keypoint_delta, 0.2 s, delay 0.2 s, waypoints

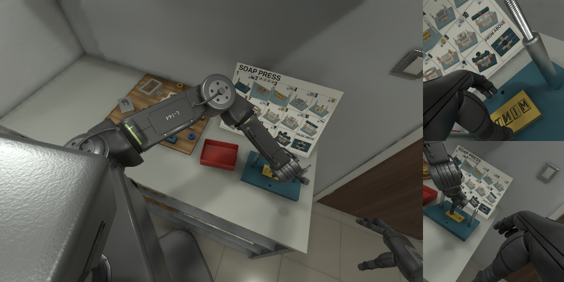R 376 503 51, -21 96 19, 31 -12 94, 81, tips 13 -10 103, 18 89 104, 3 90 105, -11 90 102, -24 88 86. L 277 686 334, -1 100 1, -34 0 -94, 57, tips 13 -4 105, 20 -74 105, 6 -74 105, -8 -34 55, -18 -33 50. Base. Camera 753, 3 83 55, 100 -4 0

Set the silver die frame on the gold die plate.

R500500500500499500500500500t500500500 L476457538507501502495501496t500500500i500501500m500501500r500500501l499500499 B500500500
